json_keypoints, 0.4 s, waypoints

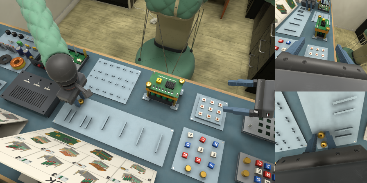R 880 -137 17, 0 1 -100, 100 0 0, 29. L 727 373 137, 0 -91 -41, -100 0 0, 96. Base. Camera 1134 222 698, -47 -21 -86, -38 93 -1
{"right": {"points": [880.6, -137.6, 137.3, 855.8, -137.0, 17.4, 904.6, -136.8, 17.3]}, "left": {"points": [727.0, 482.4, 185.4, 669.3, 372.6, 136.6, 785.6, 372.9, 136.9]}, "base": [0.0, 0.0, 0.000]}

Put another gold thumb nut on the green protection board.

{"right": {"points": [880.7, -136.9, 137.2, 870.3, -136.3, 17.3, 890.3, -136.2, 17.2]}, "left": {"points": [727.1, 482.4, 185.4, 669.3, 372.6, 136.5, 785.7, 372.9, 136.9]}, "base": [0.0, 0.1, 0.000]}
